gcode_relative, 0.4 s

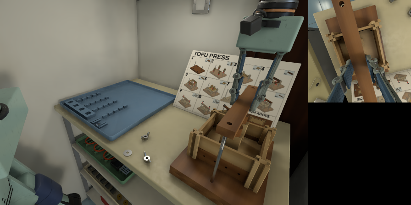R 605 -198 216, -1 1 -100, -36 93 1, 33. Base. Camera 232 -384 382, 45 77 -46, 87 -49 2

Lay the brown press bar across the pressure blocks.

G91 G1 X0.1 Y0.1 Z-28.0 A0.0 B0.0 C0.0 S20.0
